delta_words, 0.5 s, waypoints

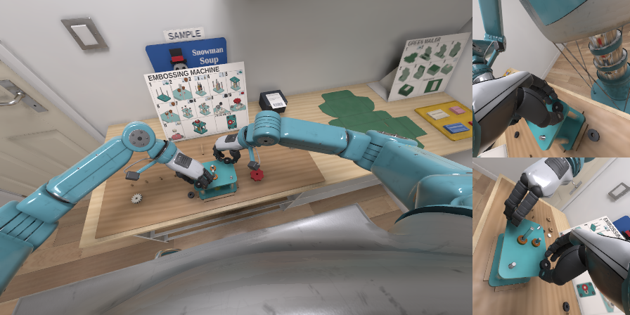R -33 484 300, -3 100 3, -93 -4 37, 29, tips 15 25 124, 25 68 125, 6 69 125. L -127 484 208, 4 100 -1, -98 4 21, 29, tips 15 -25 124, 24 -69 125, 6 -68 125. Base. Camera 624, 0 85 53, 100 0 0

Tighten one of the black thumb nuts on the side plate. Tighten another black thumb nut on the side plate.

R right 1 away 2 tipnear 1 ccw 57 open 3t500499500i499502500m500502501 L right 1 down 1 near 1 ccw 57 open 3t500501500i500499500m501498501 B500500500
